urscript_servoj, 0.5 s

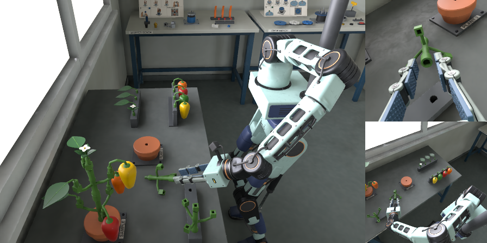R joints -100 74 -45 92 -19 42 122, 430 368 81, 75 -42 -52, -49 -87 0, 31. Torso joints 411. Base. Camera 473 1094 821, -5 -82 -58, -100 6 0
servoj([-1.7425, 1.2972, -0.7837, 1.5981, -0.3285, 0.7391, 2.1260])
rq_move(198)
set_torso([0.411])
set_base([0.000, 0.000, 0.0000])

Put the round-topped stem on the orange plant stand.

servoj([-1.7076, 1.3209, -0.7856, 1.5893, -0.3307, 0.7061, 2.1225])
set_base([0.000, 0.000, -0.0001])
